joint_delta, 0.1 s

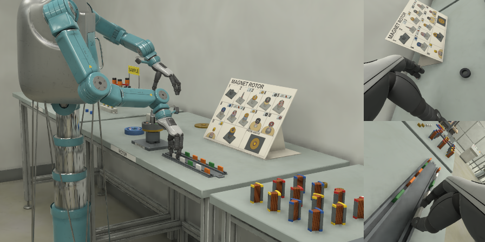R joints 24 20 -47 78 -6 -88 101, 450 -254 27, 0 0 -100, 50 -86 0, 15, tips 15 25 125, 15 67 126, 7 43 74. L joints 50 64 -75 123 35 -54 50, 409 230 193, 0 0 -100, -94 34 0, 96, tips 15 12 123, 22 -105 124, 4 -106 126. Torso joints 495. Base. Camera 430 -2204 551, 2 98 -20, 100 -2 1

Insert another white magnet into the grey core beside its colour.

R500500500500500500500485t499505500i500496500m500500500 Lt500500500i500500500m500501500 B500500500
